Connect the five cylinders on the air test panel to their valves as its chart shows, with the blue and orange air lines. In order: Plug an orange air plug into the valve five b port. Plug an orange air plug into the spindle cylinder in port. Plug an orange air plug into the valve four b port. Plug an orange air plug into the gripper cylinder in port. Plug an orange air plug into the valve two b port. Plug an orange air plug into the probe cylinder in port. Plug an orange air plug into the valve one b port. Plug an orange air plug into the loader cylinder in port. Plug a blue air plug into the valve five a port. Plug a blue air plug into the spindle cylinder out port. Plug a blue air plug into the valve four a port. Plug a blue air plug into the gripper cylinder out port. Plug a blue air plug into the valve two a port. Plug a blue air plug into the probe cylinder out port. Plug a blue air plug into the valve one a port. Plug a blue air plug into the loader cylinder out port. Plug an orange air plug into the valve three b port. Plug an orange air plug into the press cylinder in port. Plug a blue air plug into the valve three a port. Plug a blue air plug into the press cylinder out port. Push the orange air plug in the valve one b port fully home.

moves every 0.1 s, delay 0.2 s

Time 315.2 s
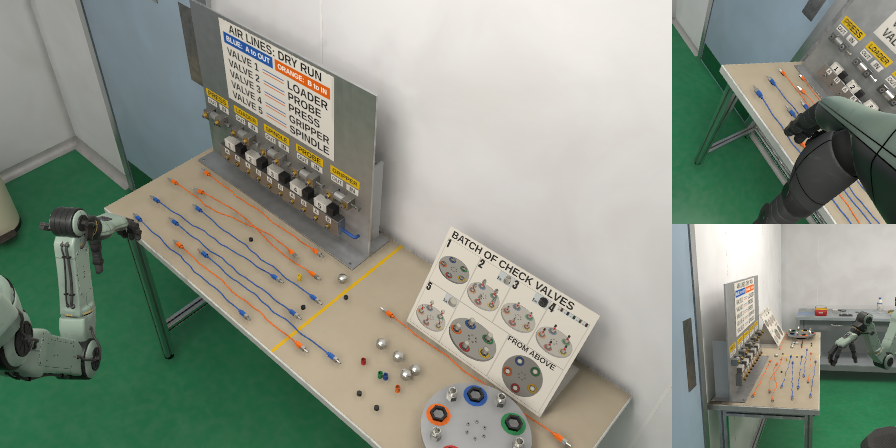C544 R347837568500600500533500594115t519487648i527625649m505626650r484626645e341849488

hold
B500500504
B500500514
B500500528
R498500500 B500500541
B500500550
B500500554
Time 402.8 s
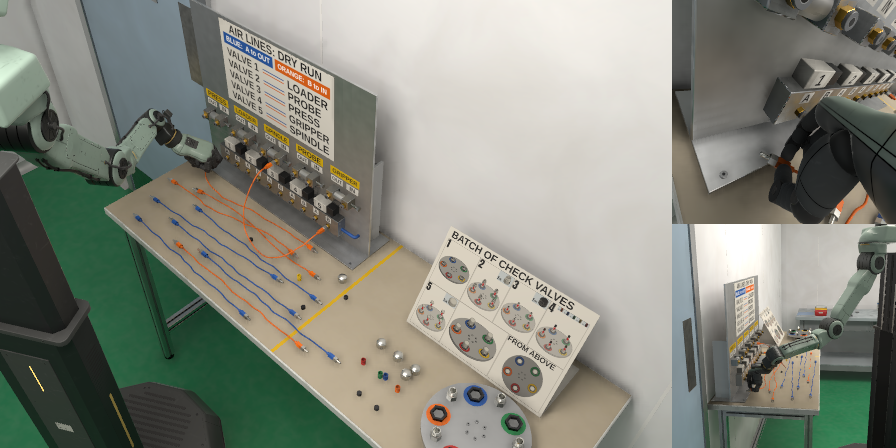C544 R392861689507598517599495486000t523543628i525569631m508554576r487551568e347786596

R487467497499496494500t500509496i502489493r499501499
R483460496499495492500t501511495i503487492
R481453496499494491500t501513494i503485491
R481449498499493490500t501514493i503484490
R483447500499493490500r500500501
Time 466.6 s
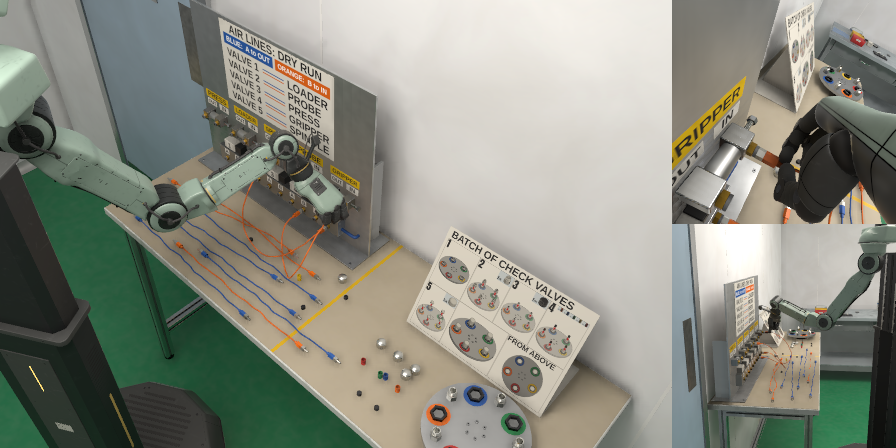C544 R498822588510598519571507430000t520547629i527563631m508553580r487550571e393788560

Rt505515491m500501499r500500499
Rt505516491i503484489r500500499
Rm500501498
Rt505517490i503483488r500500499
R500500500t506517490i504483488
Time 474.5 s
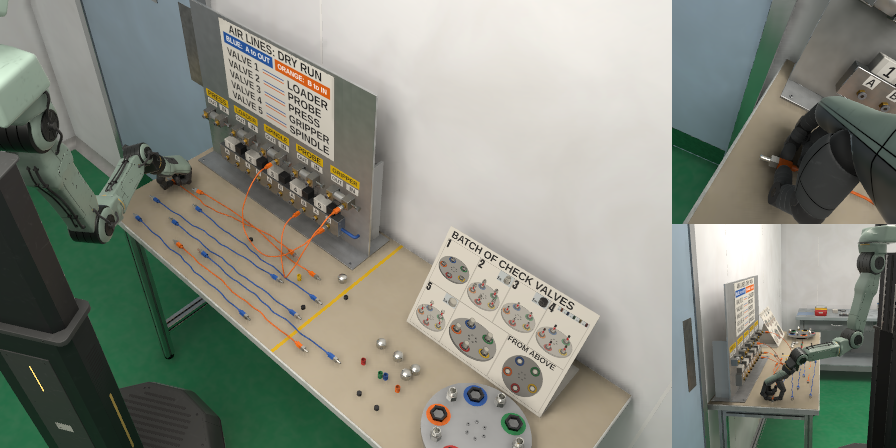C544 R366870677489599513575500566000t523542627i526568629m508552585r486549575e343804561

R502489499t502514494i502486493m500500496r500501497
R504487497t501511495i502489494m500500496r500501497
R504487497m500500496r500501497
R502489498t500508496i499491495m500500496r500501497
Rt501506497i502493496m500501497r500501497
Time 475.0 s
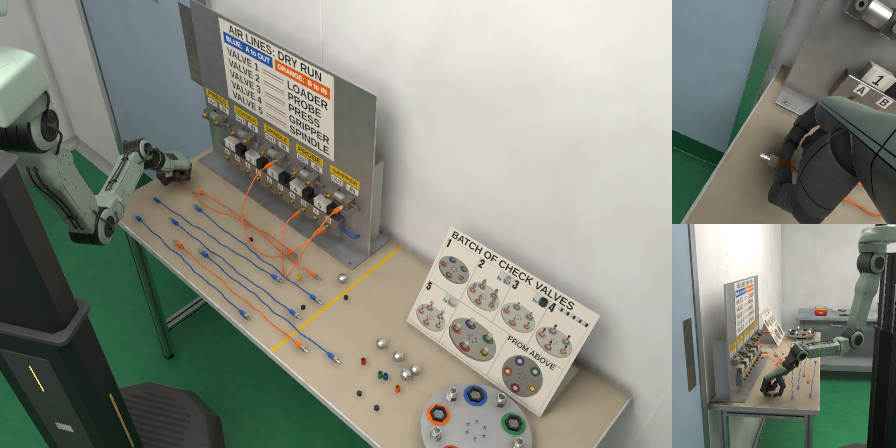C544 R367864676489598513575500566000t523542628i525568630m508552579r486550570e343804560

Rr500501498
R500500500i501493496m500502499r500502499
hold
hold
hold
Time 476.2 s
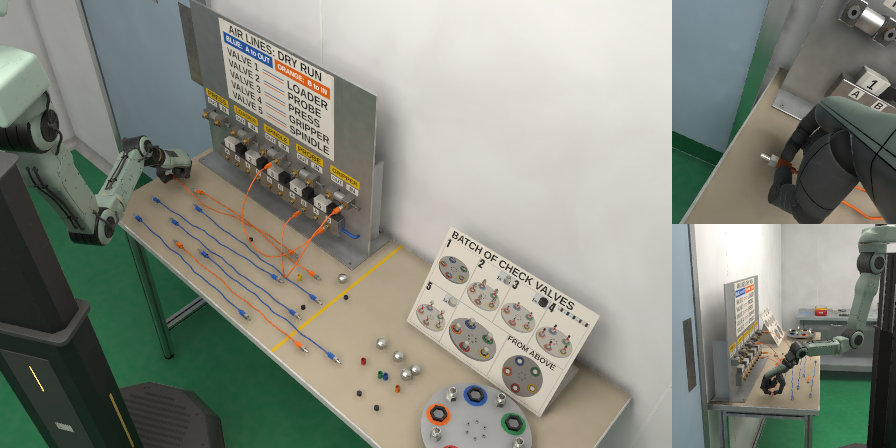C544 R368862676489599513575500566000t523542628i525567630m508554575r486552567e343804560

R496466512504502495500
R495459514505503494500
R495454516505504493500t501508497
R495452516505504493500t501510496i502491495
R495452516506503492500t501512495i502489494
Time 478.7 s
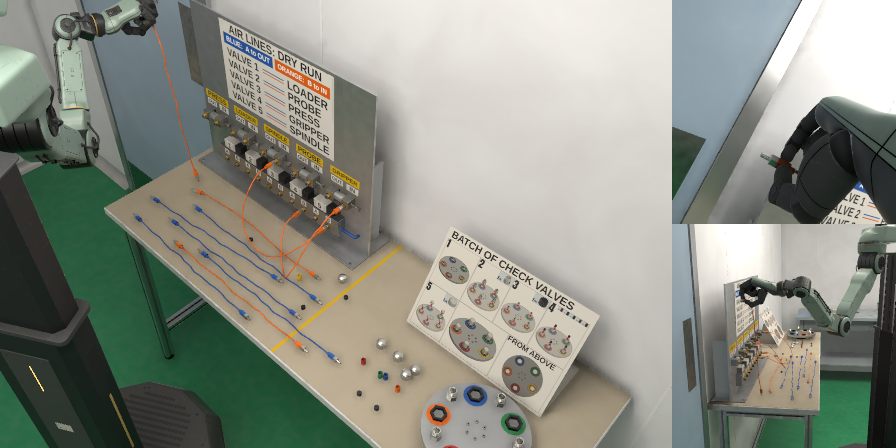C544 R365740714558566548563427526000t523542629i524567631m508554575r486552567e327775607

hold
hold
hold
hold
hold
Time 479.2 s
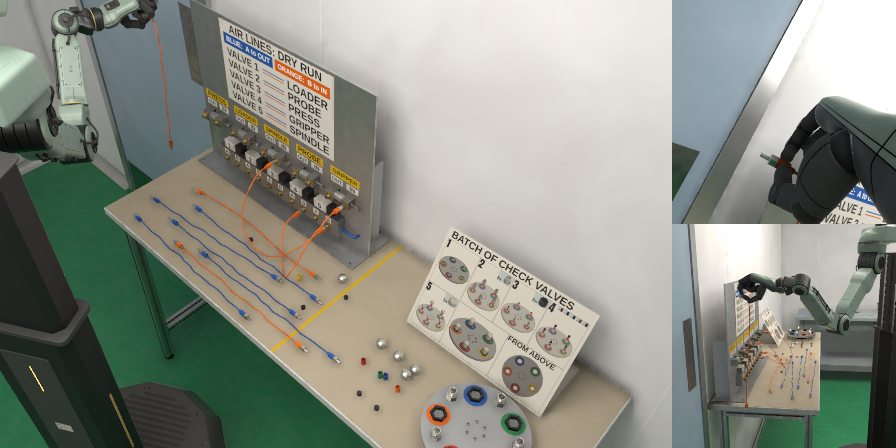C544 R365738715559565548562426524000t523542629i524567631m508554575r486552567e327775608

hold
hold
hold
hold
hold
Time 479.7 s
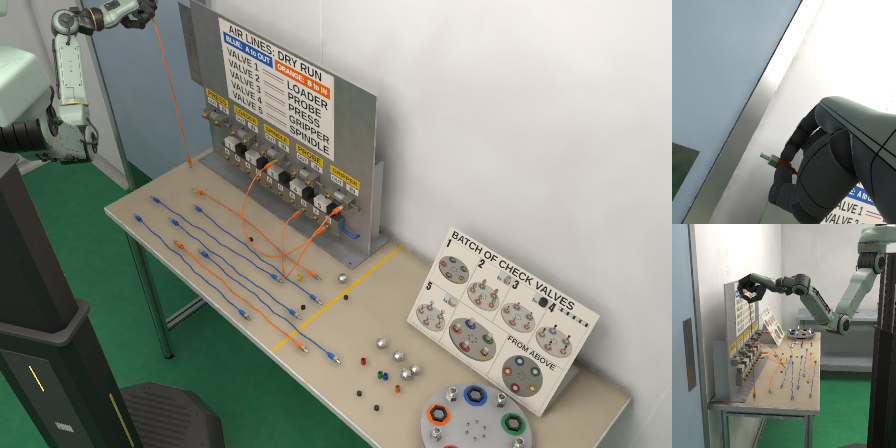C544 R365738715559565549562426524000t523542629i524567631m508554575r486552567e327775607

hold
hold
hold
hold
hold
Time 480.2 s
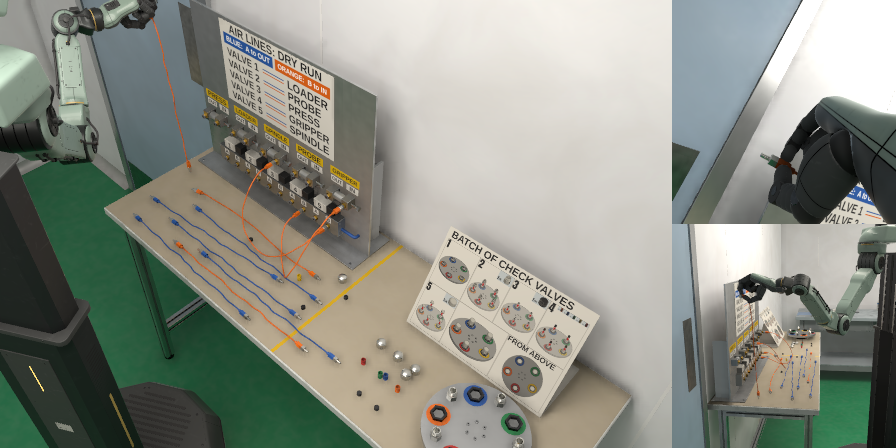C544 R365738715559565549562426524000t523542629i524567631m508554575r486552567e327775607

hold
hold
hold
hold
hold
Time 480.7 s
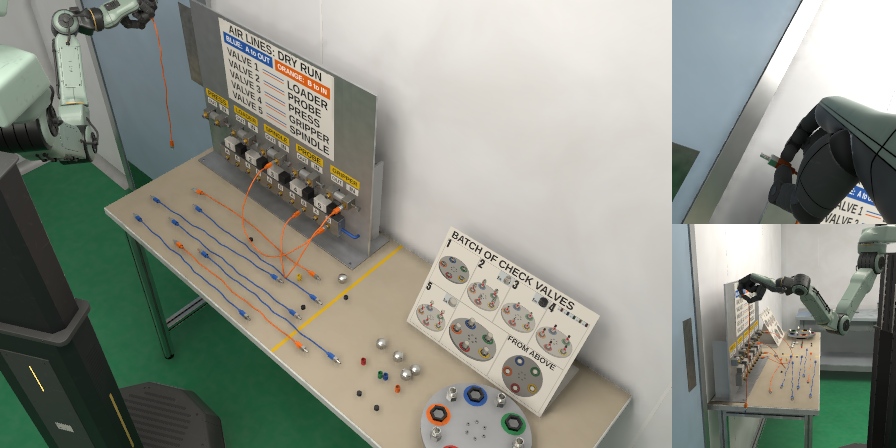C544 R365738715559565549562426524000t523542629i524567631m508554575r486552567e327775607

hold
hold
hold
hold
hold
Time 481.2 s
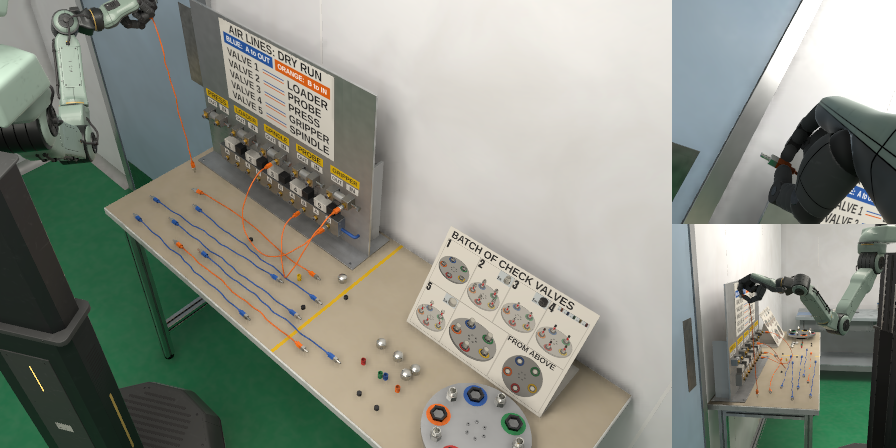C544 R365738715559565549562426524000t523542629i524567631m508554575r486552567e327775607

hold
hold
hold
hold
hold
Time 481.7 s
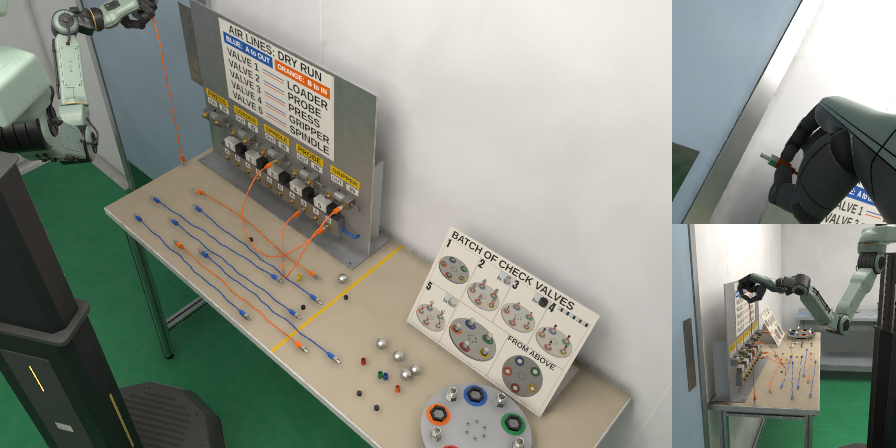C544 R365738715559565549562426524000t523542629i524567631m508554575r486552567e327775607

hold
hold
hold
hold
hold
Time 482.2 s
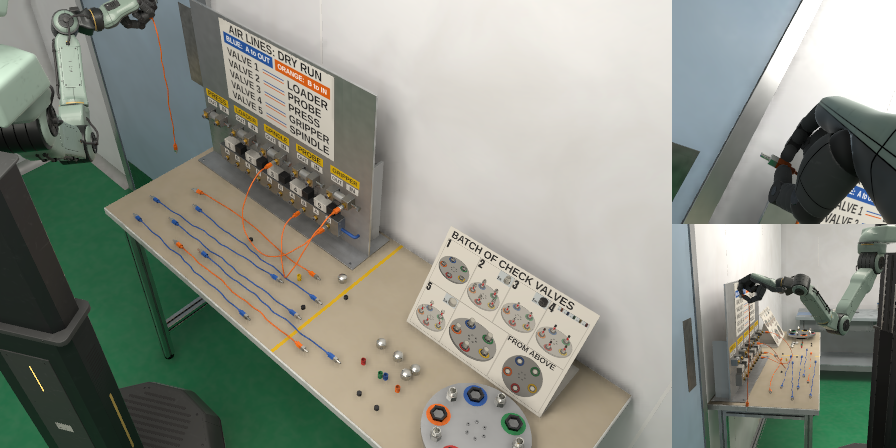C544 R365738715559565549562426524000t523542629i524567631m508554575r486552567e327775607

hold
hold
hold
hold
hold
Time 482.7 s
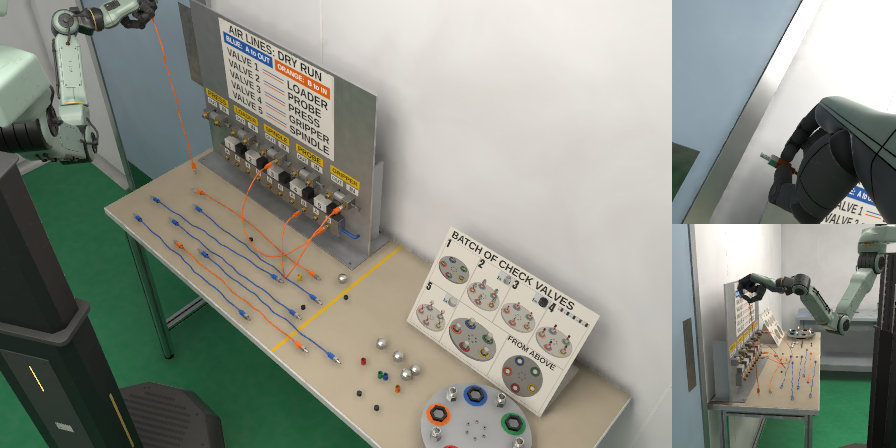C544 R365738715559565549562426524000t523542629i524567631m508554575r486552567e327775607

hold
hold
Rt501509496i502488493
hold
hold
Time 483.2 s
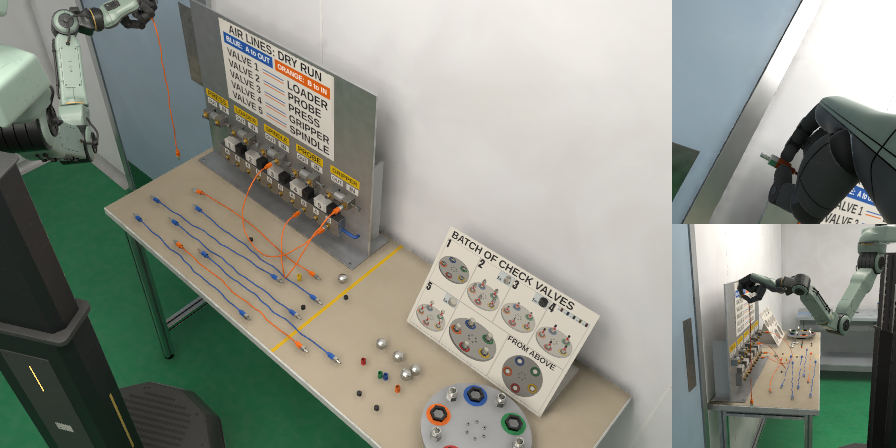C544 R365738715559565549562426524000t523542629i524567631m508554575r486552567e327775607

hold
hold
hold
hold
hold
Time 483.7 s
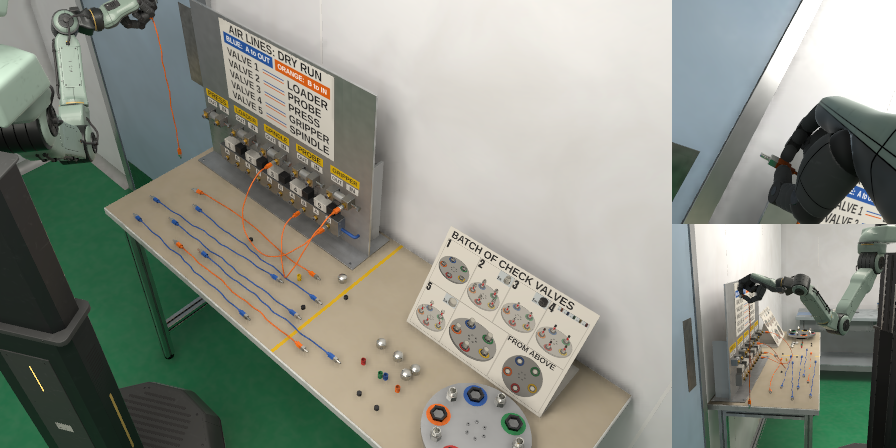C544 R365738715559565549562426524000t523542629i524567631m508554575r486552567e327775607

hold
hold
hold
hold
hold
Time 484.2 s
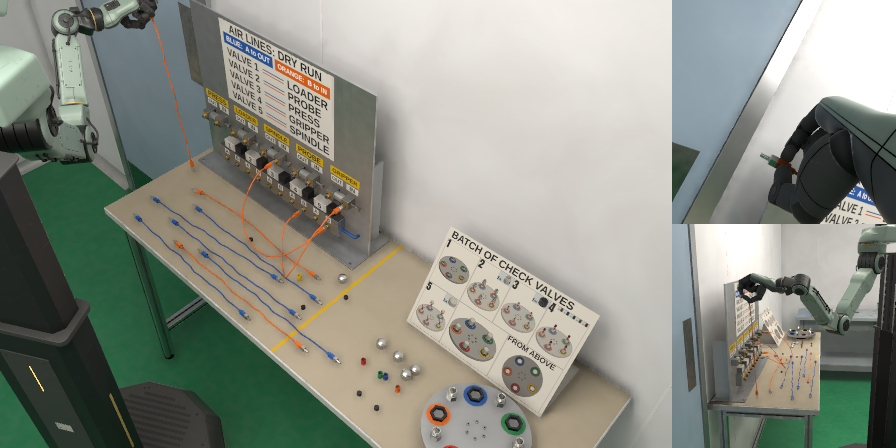C544 R365738715559565549562426524000t523542629i524567631m508554575r486552567e327775607

hold
hold
hold
hold
hold
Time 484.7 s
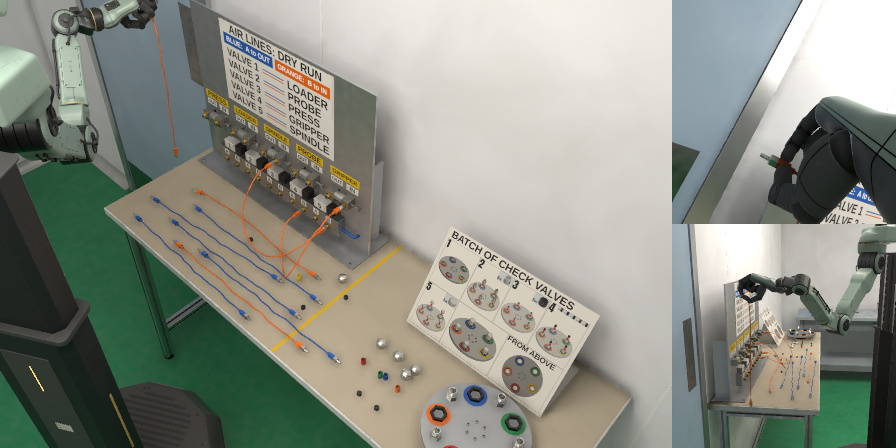C544 R365738715559565549562426524000t523542629i524567631m508554575r486552567e327775607

hold
hold
hold
hold
hold
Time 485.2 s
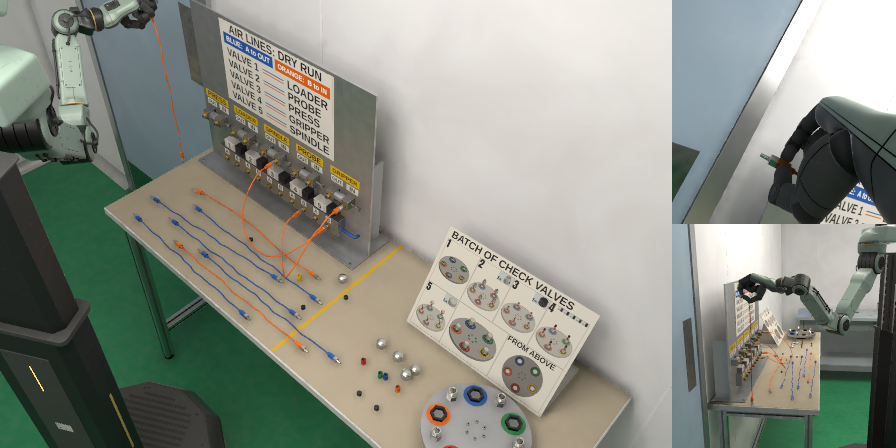C544 R365738715559565549562426524000t523542629i524567631m508554575r486552567e327775607

hold
hold
hold
hold
hold
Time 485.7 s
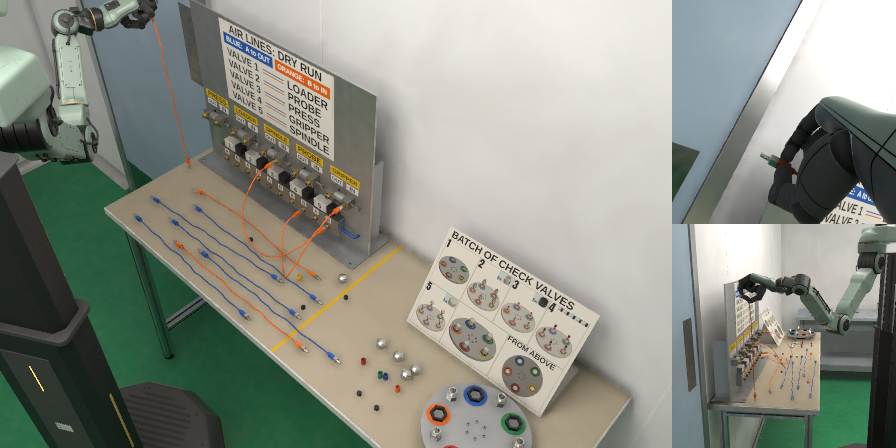C544 R365738715559565549562426524000t523542629i524567631m508554575r486552567e327775607

hold
hold
hold
hold
hold
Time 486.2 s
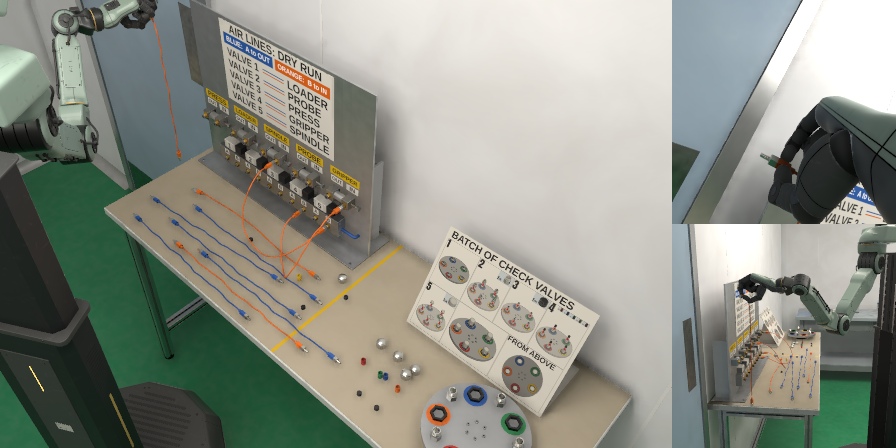C544 R365738715559565549562426524000t523542629i524567631m508554575r486552567e327775607

hold
hold
hold
hold
hold
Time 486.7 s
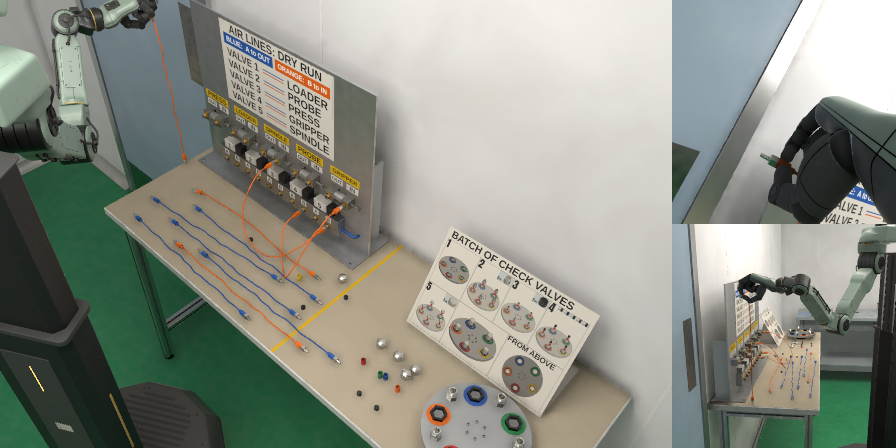C544 R365738715559565549562426524000t523542629i524567631m508554575r486552567e327775607

hold
hold
hold
hold
hold
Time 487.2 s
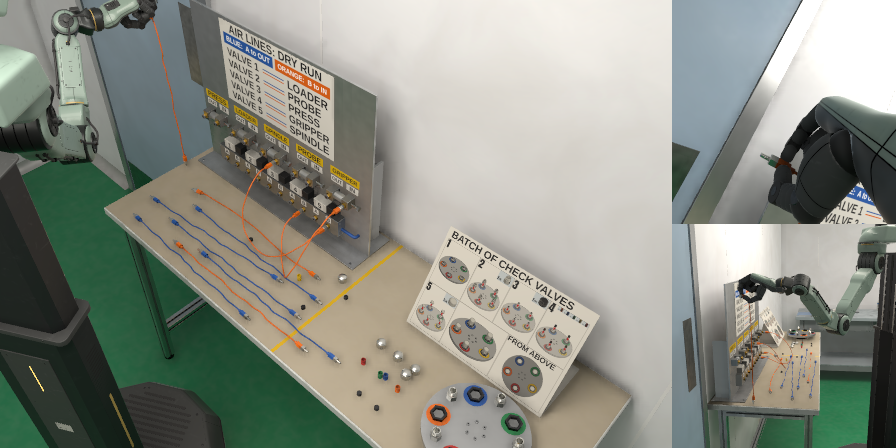C544 R365738715559565549562426524000t523542629i524567631m508554575r486552567e327775607

hold
hold
hold
hold
hold
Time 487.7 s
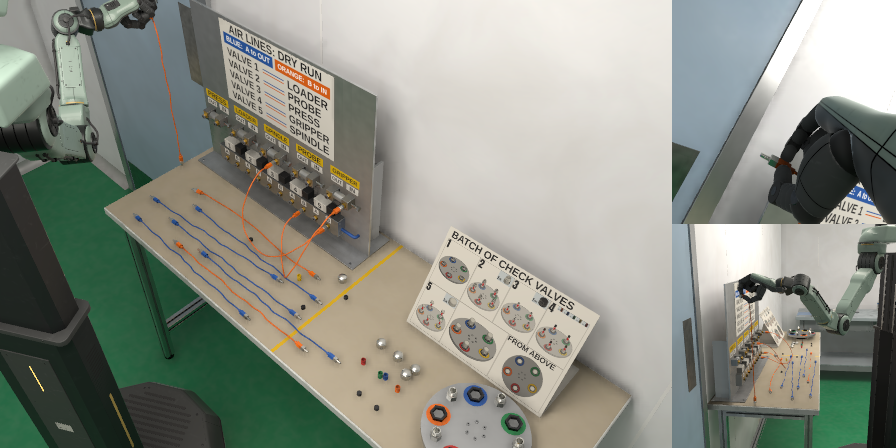C544 R365738715559565549562426524000t523542629i524567631m508554575r486552567e327775607

hold
hold
R509498491
R518497482
R525498475500501501500
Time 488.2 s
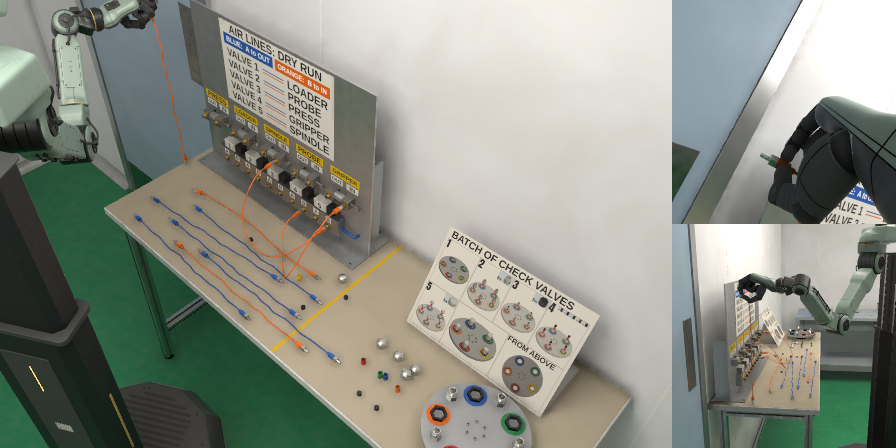C544 R366738714559565549562426524000t523542629i524567631m508554575r486552567e328776607

R527500471499503502500t501511495i503487491
R526507466498506504500t501513494i503485490
R523516462497508505500t501515493i504483488
R518524461497510506500t501517492i503482487
R513530462497511507500t502518491i503481486
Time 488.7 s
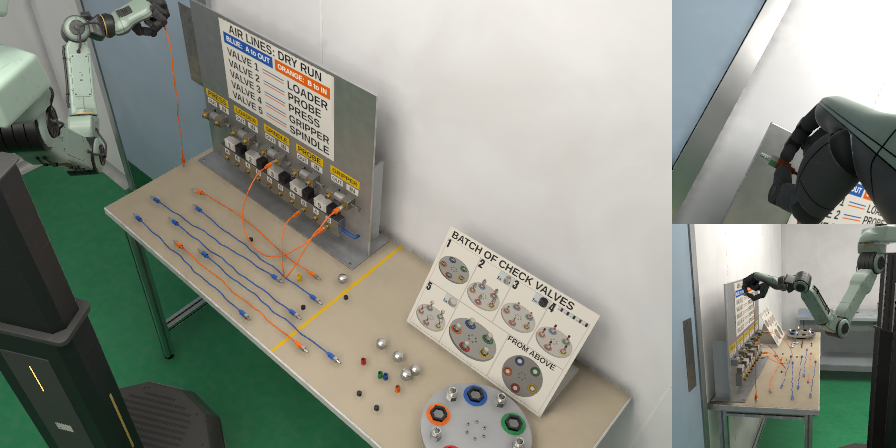C544 R379739698558568544567429522000t523542629i526567631m508554575r486552567e334783600

R510534464497511507500i504481487
R508537465498511507500
R506537466498511507500
R505537466498511507500
R505538466498511508500
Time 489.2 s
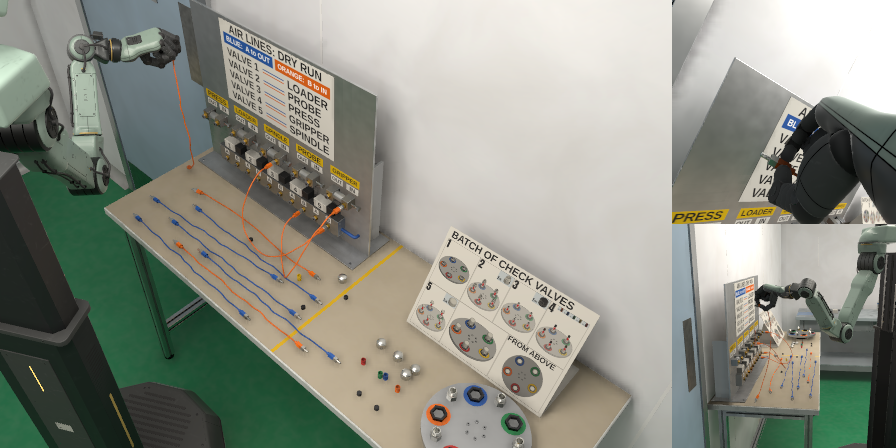C544 R386758677556577531579439510000t523542629i525567631m508554575r486552567e336792588

R505539465498510508500
R505538465499510507500
R506538466500510507500
R506538466500510507500
R506539467500511508500
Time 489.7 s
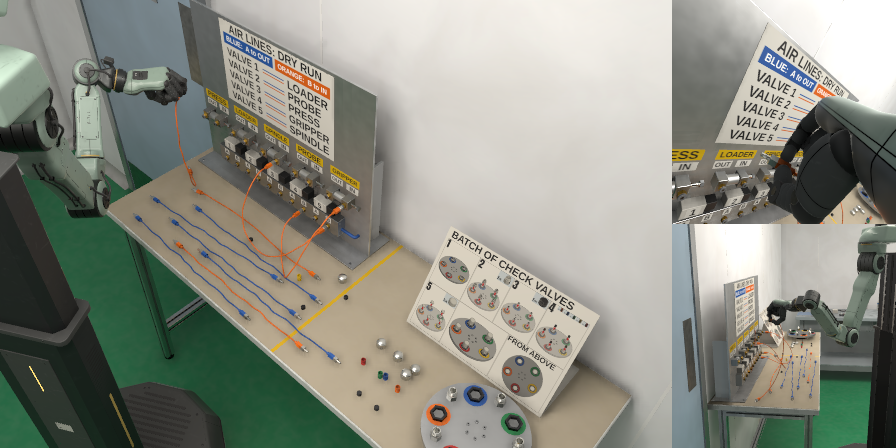C544 R388779657549585520587451496000t523542629i525567631m508554575r486552567e338799573

R509540468500511508500
R512540471500511508500
R517541474501511508500
R521541479501511508500
R526541487501512508500
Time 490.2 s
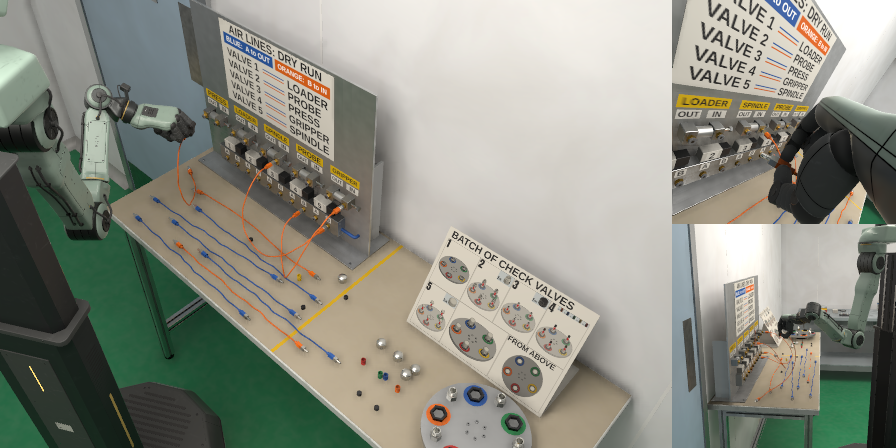C544 R393801640539591513590464477000t523542629i525567631m508554575r486552567e341804560

R531540494502513509500
R533540500503513509500
R532540505504513509500
R530540511504513509500
R528539517505513509500
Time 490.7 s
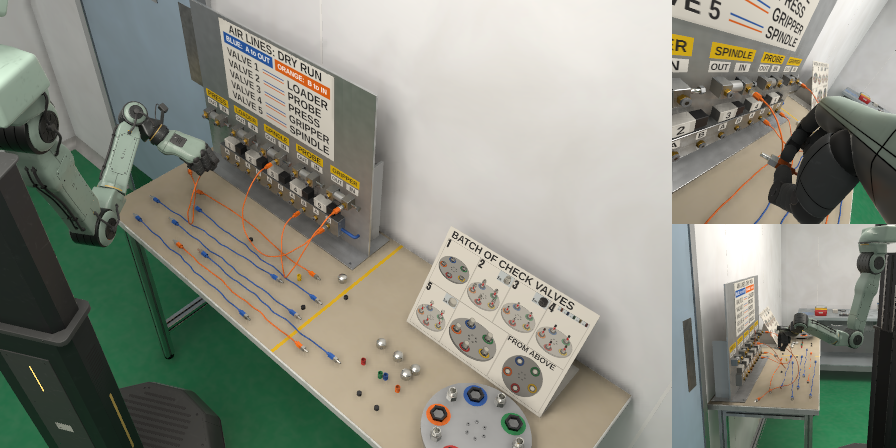C544 R409825635526596509587480455000t523542629i525567631m508554575r486552567e347803562

R527537522505513508500
R525534524505512507500
R522529523506511506500
R519524520505509505500
R515518516504506504500
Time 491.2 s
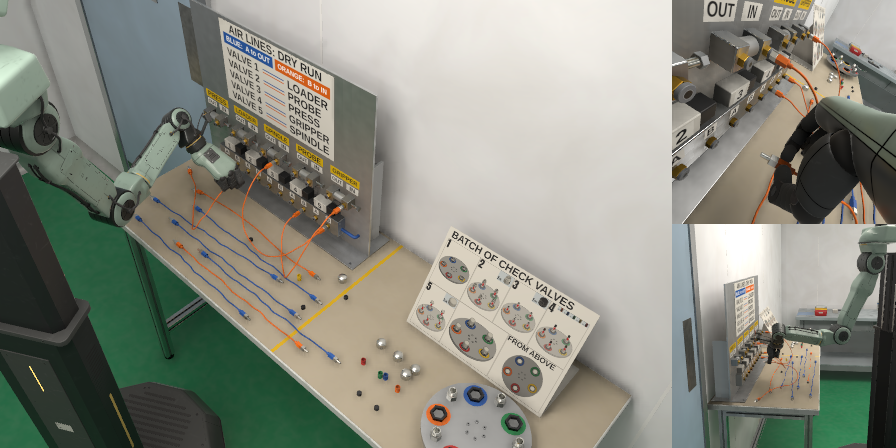C544 R423846645513598512574498433000t523542629i525567631m508554575r486552567e358796578

R510512512503503502500
R505506507
R502501503
Rt502516492i504482487
Rt501512495i503486490m500500499r500500499
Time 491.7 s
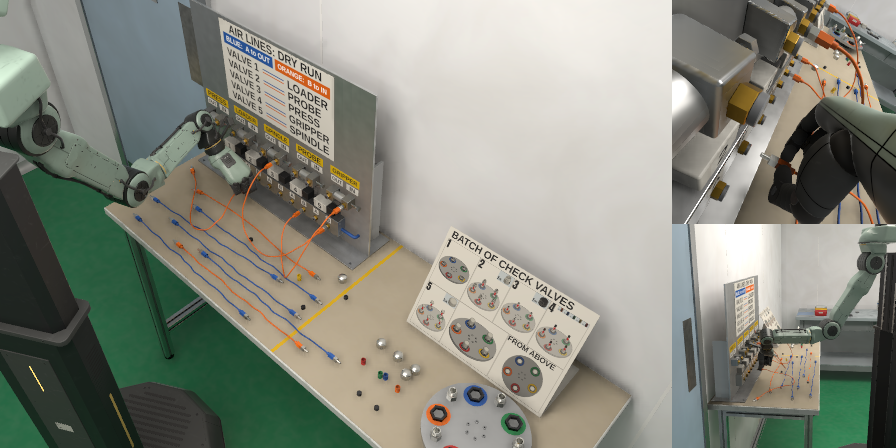C544 R429854652510598516568505427000t523542629i525567631m508554575r486552567e363791584

Rt500507497i502490493
hold
hold
Rm500500501r500500501
hold
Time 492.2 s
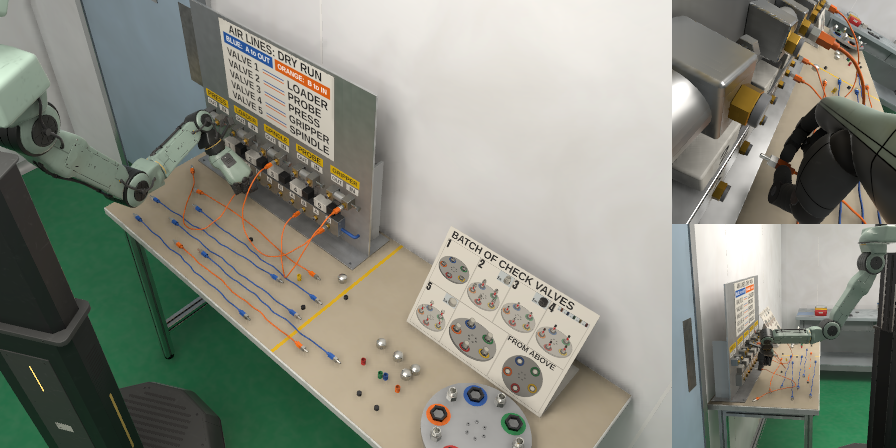C544 R429853652510598516569505427000t523541629i525567631m508554575r486552566e363791584

hold
hold
hold
hold
R501500501
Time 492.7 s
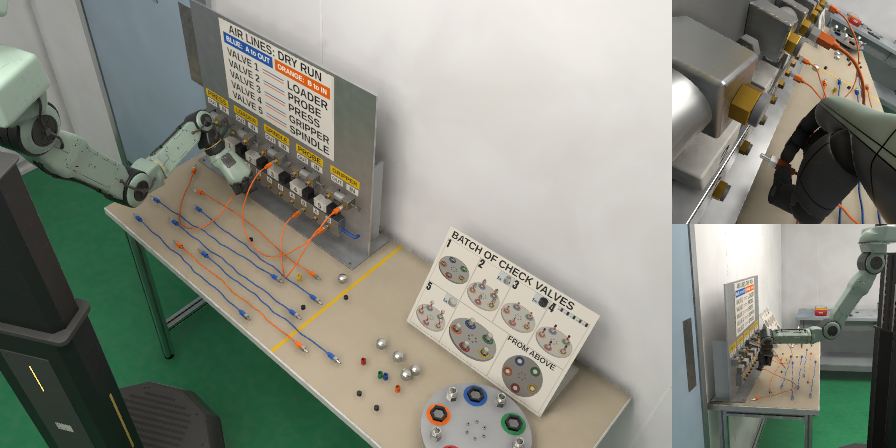C544 R429853652510598516569505427000t523541629i525567631m508554575r486552567e363791584

R503500503500499500500
R504499504500498501500
R505499504500498501500
R504499504
R503500503
R503500503500500499500
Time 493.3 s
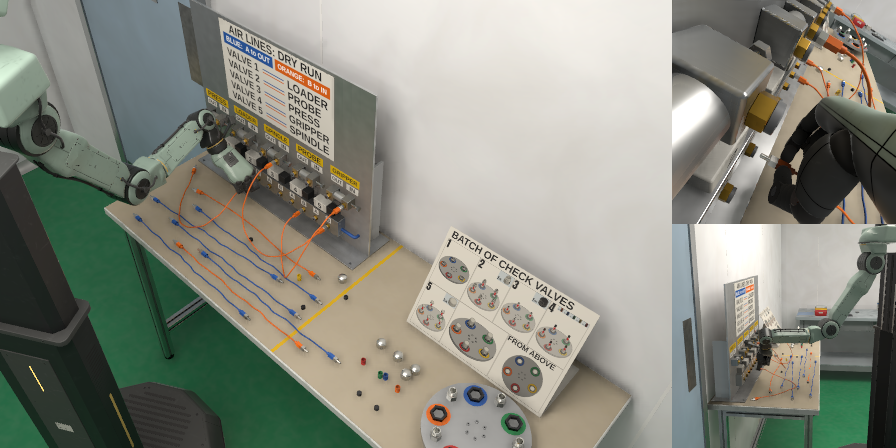C544 R431853654509598516570506429000t523541629i525567631m508554575r486552567e364790586

R503500504
R502500503
Rt501508497i502490494
Rt501510496i502489493
Rt502513495i503487492
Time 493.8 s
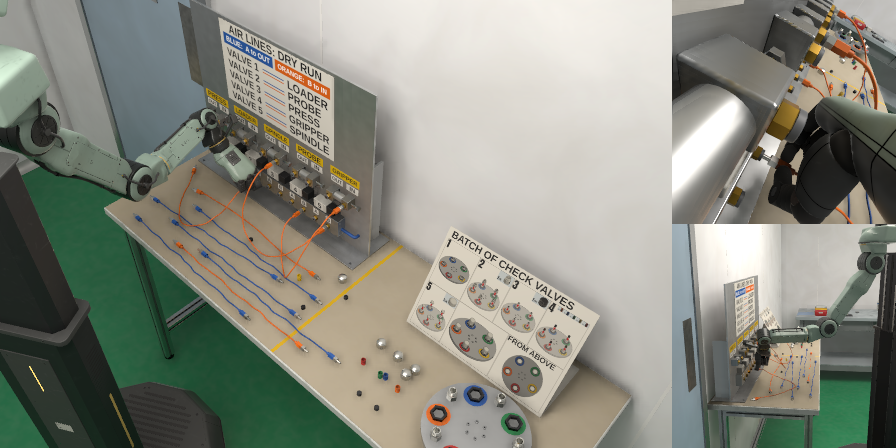C544 R432854655509598516570505429000t523541629i525567631m508554575r486552567e365788587

Rt502515493i503485490
R502499503502500499500t502517491i503483488
R503498506503499498500t502518490i501481486
R503497506502499498500i502481487
R503498506502500498500
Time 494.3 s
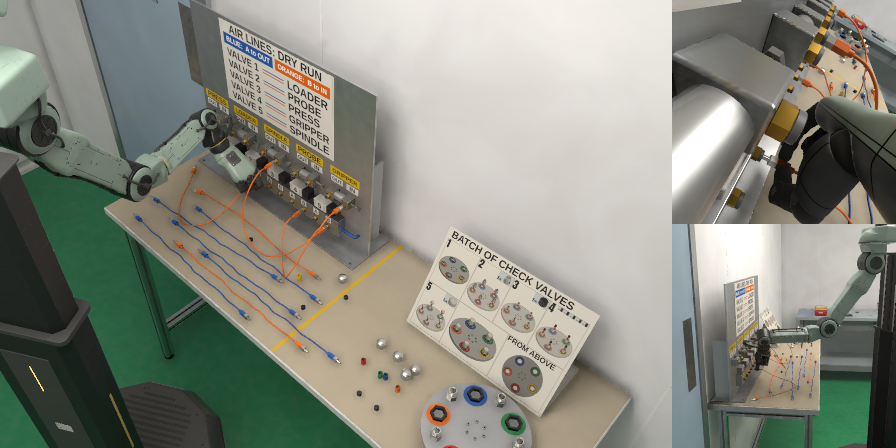C544 R433854655510598518570506429000t522542629i526567631m508554575r486552567e365789587

R504498507t503517491
R505498507
R506498508
R506498509
R507498510
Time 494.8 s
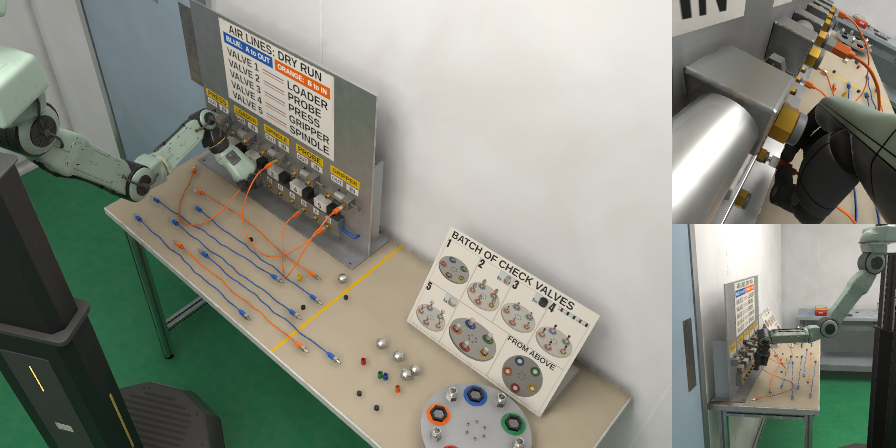C544 R433853657512597519571505429000t521542629i524567631m508554575r486552567e365788588

R507498510501499499500
R506498510502499498500t504518490i504482488
R500501501500500501500
hold
hold
